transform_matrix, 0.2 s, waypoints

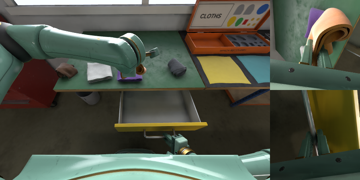R 243 -162 704, 62 34 -71, 75 2 66, 12. L 507 21 972, 66 0 -75, -75 -1 -66, 12. Base. Head 0 57. Camera 170 -1 1279, 54 0 -84, 0 -100 0
right matrix: -0.235 0.749 0.620 0.243 0.941 0.016 0.337 -0.162 0.243 0.663 -0.709 0.704; gripper: 0.012
left matrix: 0.008 -0.747 0.664 0.507 -1.000 -0.009 0.002 0.021 0.004 -0.664 -0.748 0.972; gripper: 0.012
base: 0.000 0.000 0.000
head: 0.001 0.999

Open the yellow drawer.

right matrix: -0.232 0.754 0.614 0.235 0.937 0.004 0.349 -0.160 0.261 0.656 -0.708 0.706; gripper: 0.000
left matrix: 0.009 -0.744 0.668 0.507 -1.000 -0.010 0.002 0.021 0.005 -0.668 -0.744 0.972; gripper: 0.006
head: 0.004 0.997
